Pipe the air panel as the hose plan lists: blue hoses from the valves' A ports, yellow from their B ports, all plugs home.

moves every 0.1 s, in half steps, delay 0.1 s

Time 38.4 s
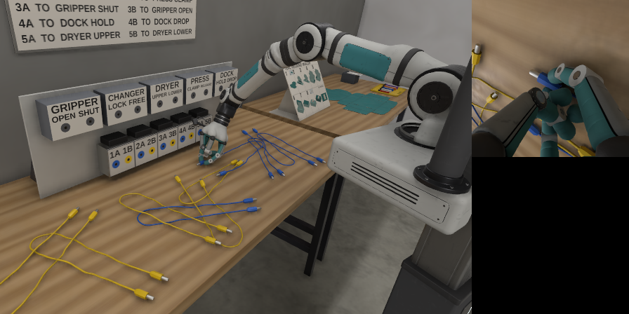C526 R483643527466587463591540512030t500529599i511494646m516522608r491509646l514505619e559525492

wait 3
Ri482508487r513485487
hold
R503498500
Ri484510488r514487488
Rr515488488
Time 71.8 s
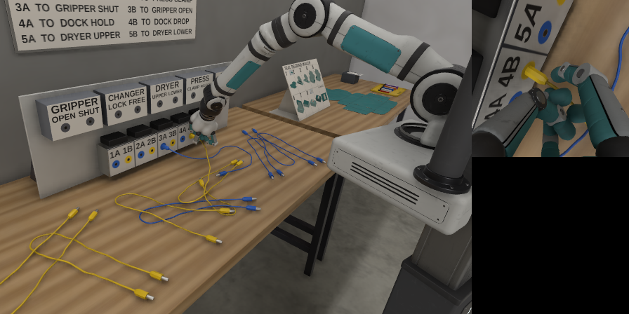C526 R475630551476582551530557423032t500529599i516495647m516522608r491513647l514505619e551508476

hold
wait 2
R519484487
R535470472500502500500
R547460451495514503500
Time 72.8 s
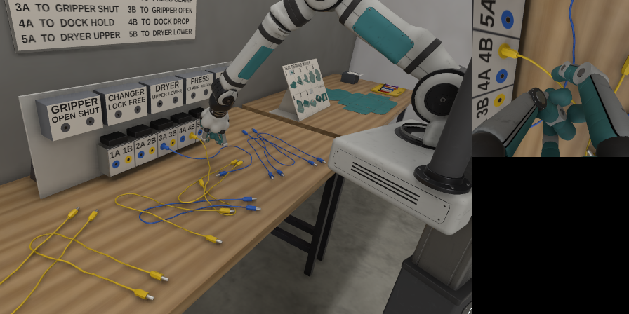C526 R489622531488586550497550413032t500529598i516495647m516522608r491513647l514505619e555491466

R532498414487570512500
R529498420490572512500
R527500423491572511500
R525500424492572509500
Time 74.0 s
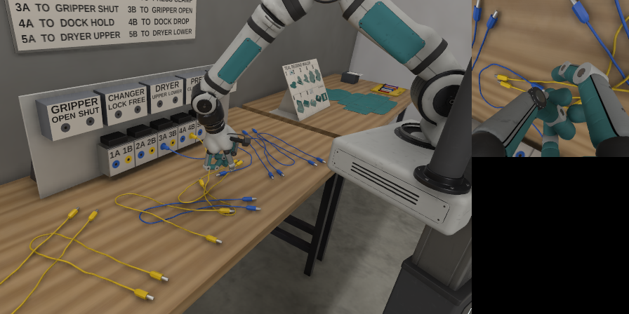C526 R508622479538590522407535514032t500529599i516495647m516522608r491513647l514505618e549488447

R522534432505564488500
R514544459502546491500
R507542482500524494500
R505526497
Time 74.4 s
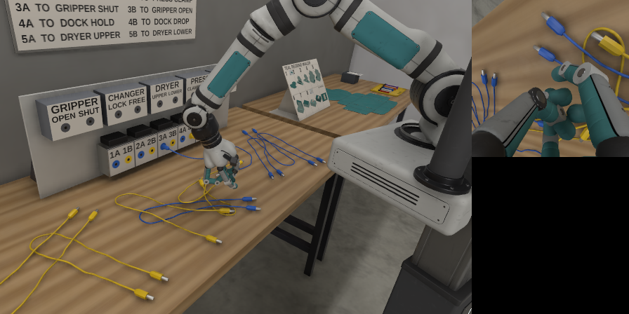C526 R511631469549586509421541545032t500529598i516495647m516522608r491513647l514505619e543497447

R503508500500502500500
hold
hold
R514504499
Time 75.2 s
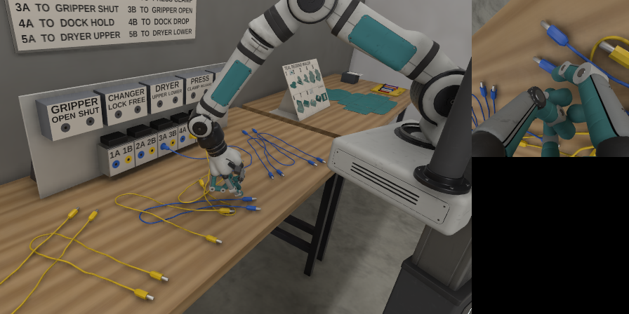C526 R518636469550586508422541547032t500529599i516495647m516522608r491513647l514505619e543498449

R524520502
R517518502
R511518499
R508516499
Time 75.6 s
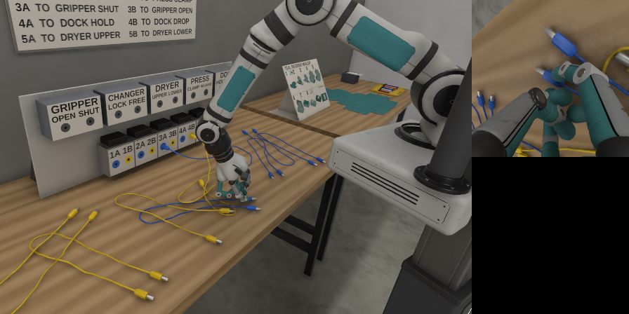C526 R522641470550586507422541547032t500529599i516495647m516522608r491513647l514505619e543500450

R506514500
R503508500
Ri500501500
Ri501502501r500502501
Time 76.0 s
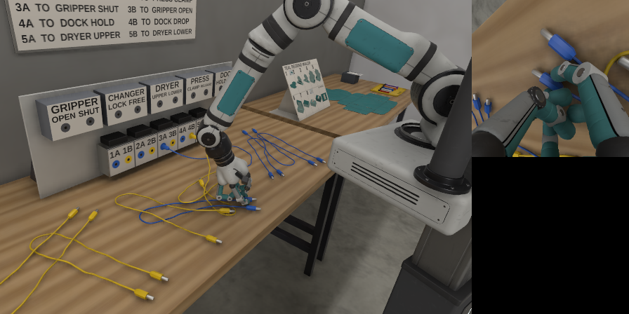C526 R522643470549587507422541547031t500529599i515494646m516522608r490512646l514505619e542501450

Ri501503501r500504502
Ri491506499r507493499
Ri484508491r511487492
Ri486507491
Ri488508491r510491491
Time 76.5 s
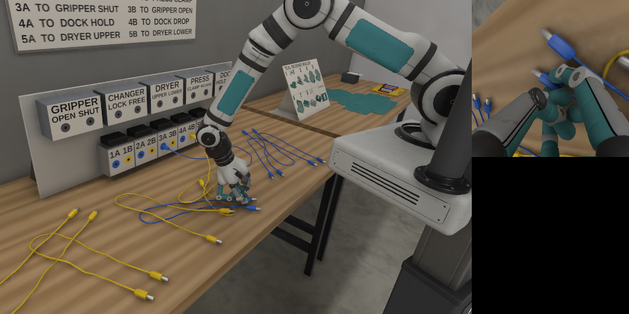C526 R521643470549587507422541547030t500529599i511495646m516522608r491509647l514505619e542502450

Ri489508492
Rr511493493
hold
hold
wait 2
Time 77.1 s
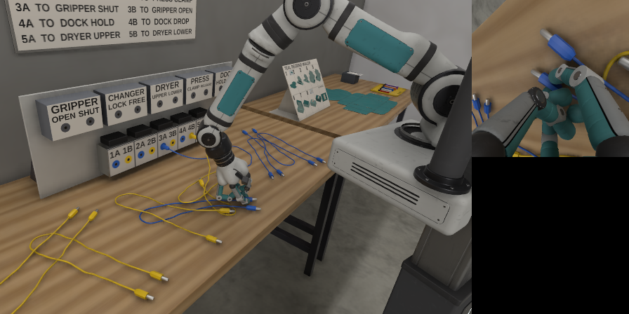C526 R522643470549587507422541547030t500529598i511495646m516522608r491509646l514505619e542502450

Ri482507487r513485487
hold
hold
Ri484509488r514487488
hold
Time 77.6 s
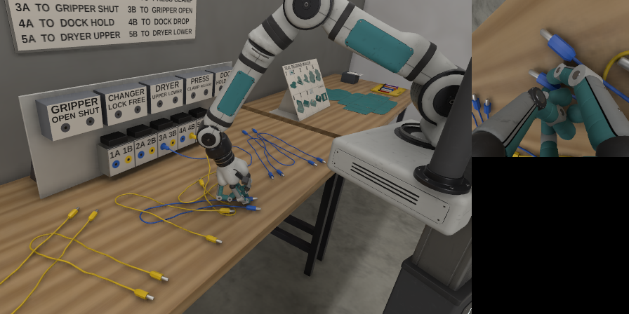C526 R522643470549587507422541547029t500529599i510493645m516522608r490507645l514505618e542502450

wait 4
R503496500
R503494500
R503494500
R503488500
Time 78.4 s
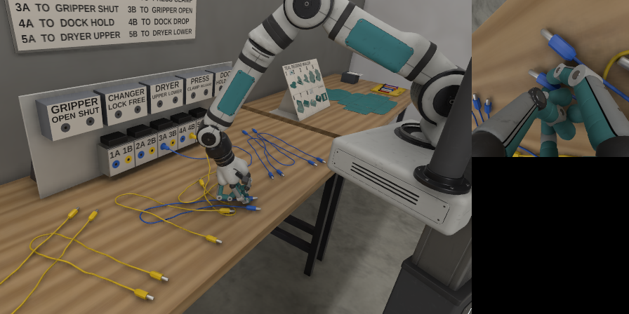C526 R522643470549587507422541547030t500529599i510493645m516522608r490507645l514505619e542501450

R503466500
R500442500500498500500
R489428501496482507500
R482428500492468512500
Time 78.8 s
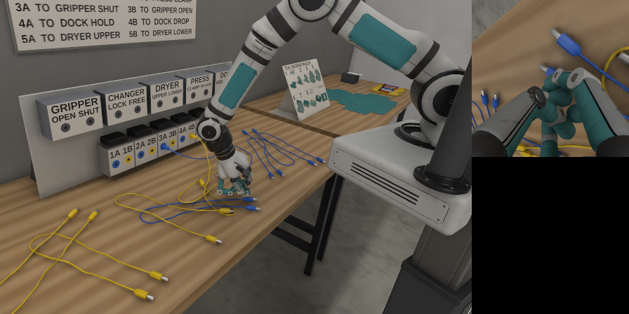C526 R521634470549587508420540545025t500529599i504497641m516522608r495503642l514505618e547492449

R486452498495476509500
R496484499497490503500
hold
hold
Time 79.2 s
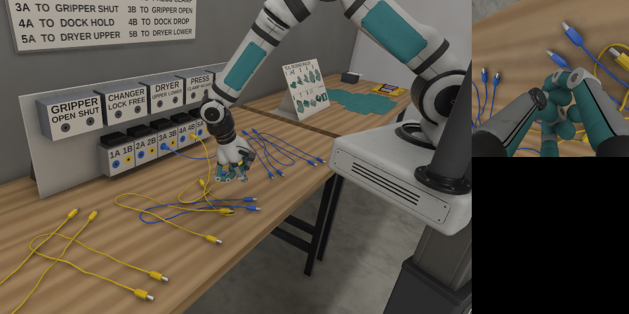C526 R518626470542590512413537531025t500529599i504497641m516522608r495503642l514505619e550487447

hold
hold
Ri511498505r495510505
hold
hold
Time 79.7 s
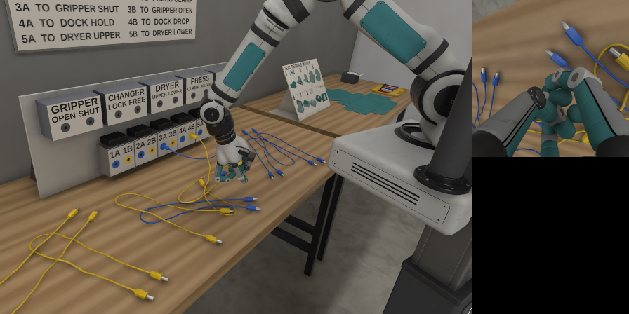C526 R518626470542590512413537531030t500529598i512495645m516522608r492510645l514505619e550487447

hold
hold
Ri501500501
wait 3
R491508495503512497500
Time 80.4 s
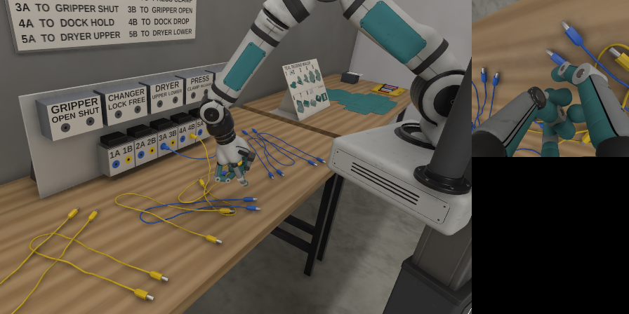C526 R518626470542590512413537532032t500529599i515495647m516522608r490513647l514505618e550487447

R478520492507522492500
R475526492505522491500
R480524493504518493500
R491514495503510497500
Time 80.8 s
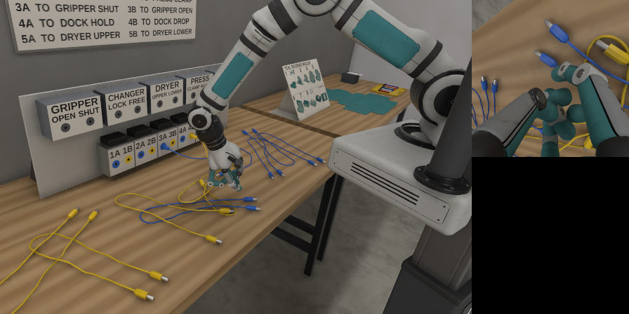C526 R513632468550586508422541547032t500529598i515495647m516522608r490513647l514505619e544497448

hold
hold
R516506503500502500500
R532518506500504500500
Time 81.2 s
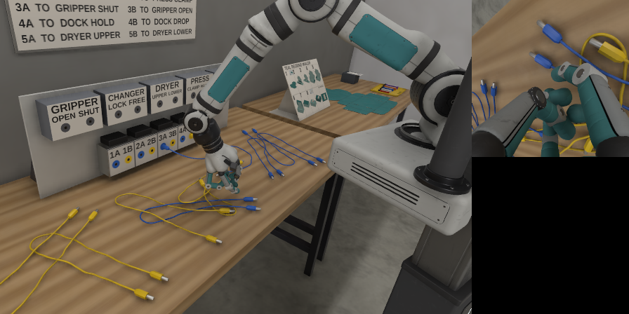C526 R515633468550586507422541548032t500529599i515495647m516522608r490513647l514505618e543498448

R539526507500504500500
R537528506502504501500
R529526503
R519522503500502500500
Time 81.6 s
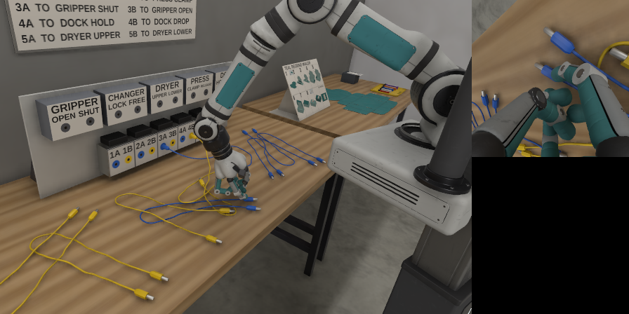C526 R521639470550586506423540550032t500529598i515495647m516522608r490513647l514505619e543499450

R511522502
R507518501
R504510498
hold
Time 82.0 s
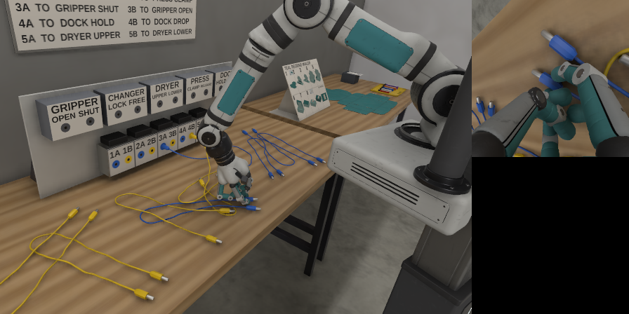C526 R522643470550586506424541550032t500529599i514494646m516522608r490512646l514505619e542501451

Ri502502500r501502500
Ri504502501r502503501
Ri492506498r509493498
Ri484508491r512488492
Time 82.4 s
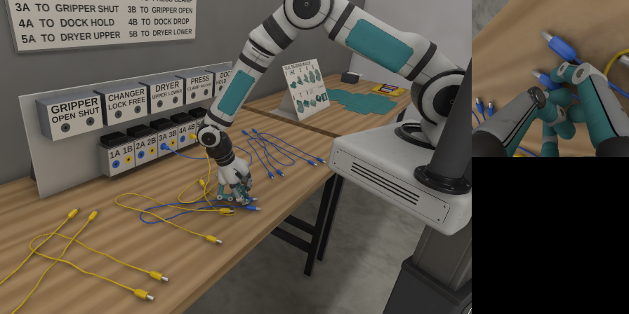C526 R522643470550586506424541550031t500529599i514495646m516522608r491511646l514505619e542501451

Ri485507491r510489492
Ri487507491r510492492
Ri488507492
hold
hold
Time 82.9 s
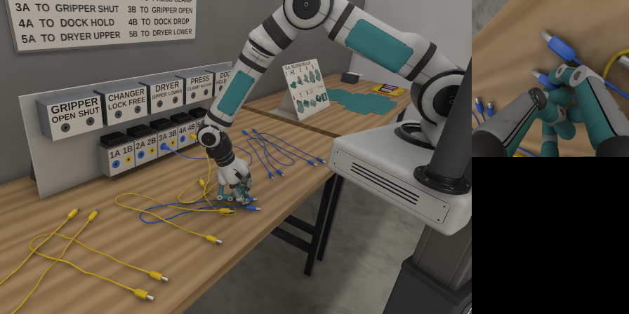C526 R522643470550586506424541550030t500529599i511495646m516522608r491510646l514505618e542502451

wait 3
Ri482507487r513485487
hold
hold
Ri483509488r514487488
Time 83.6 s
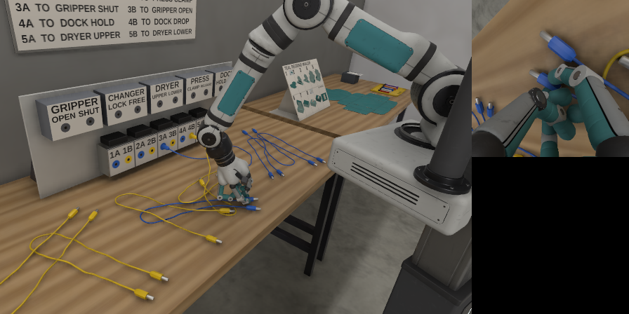C526 R522643470550586506424541550030t500529598i510494645m515522608r490508645l514505619e542502451

hold
hold
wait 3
R503496500
R503494500
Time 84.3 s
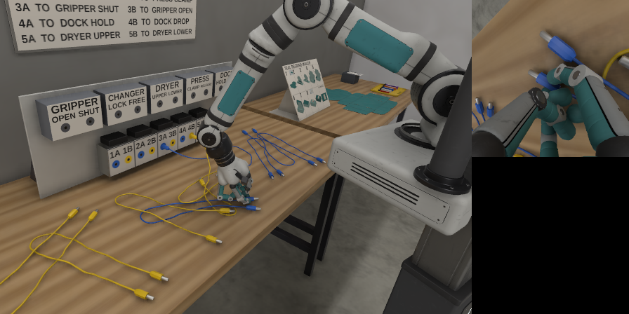C526 R522643470550586506424541550029t500529598i510494645m515522608r490508645l514505619e542501451

R503494500
R503488500
R503466500
R500442500499496502500
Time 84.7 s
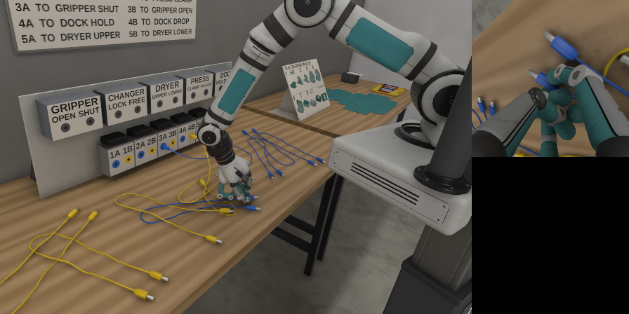C526 R522639470550586506424541550030t500529599i510494645m516522608r490508645l514505619e543499451

R489426501495482509500
R482426500492468512500
R487454500495476509500
R496486499
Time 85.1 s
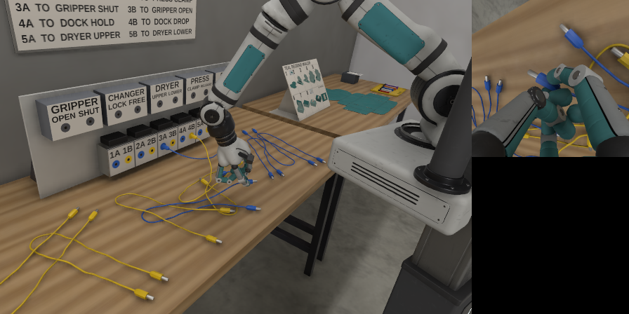C526 R519626470542590510414537536030t500529599i510494645m516522608r490508645l514505619e550487447

R500498500
hold
R498496499499496502500
R477488499495478506500
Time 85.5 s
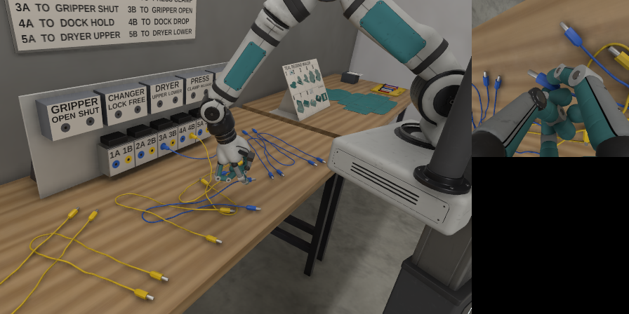C526 R518626470542590510413537534030t500529599i510494645m516522608r490508645l514505619e550487447

R452480501492458512500
R429482503490444515500
R415492504490434515500
R412498504493430515500
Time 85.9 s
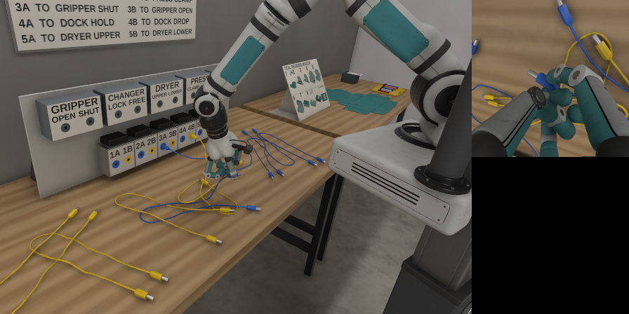C526 R503623471527595518404529494030t500528599i509493645m516522608r490508645l514505618e550486444

R414498502494430513500
R418498504497428510500
R418498504499428510500
R418496504502430510500
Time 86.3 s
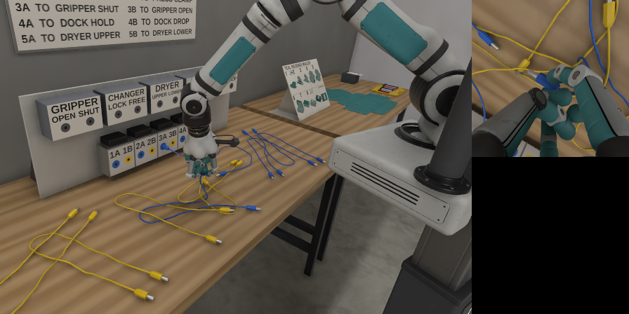C526 R483624472508597524420521444030t500529598i509493645m516522608r490508645l514505619e547489442

R418496504503430508500
R418498504506428508500
R415498504509428508500
R410498504512430508500
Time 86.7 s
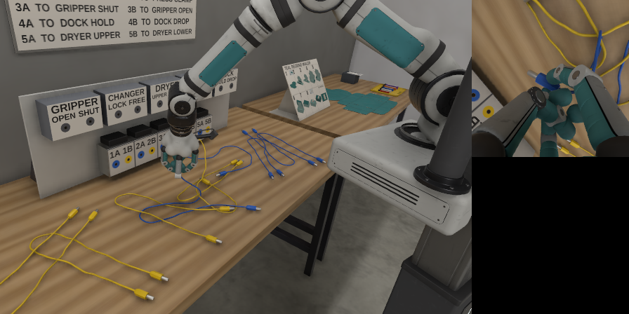C526 R463623473489595528460521411030t500529599i509493645m516522608r490508645l514505618e544494442

R407498504516432509500
R403500506519436508500
R401502508519440508500
R406512517518450510500
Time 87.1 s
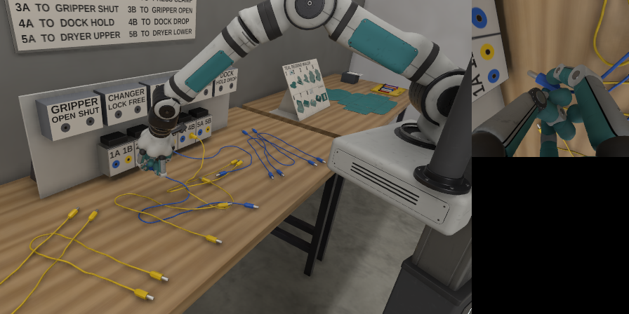C526 R441624474470591529505532406030t500529598i509493645m516522608r490508645l514505619e539504442

R417522526516462511500
R438524529511478509500
R461520524
R483512514
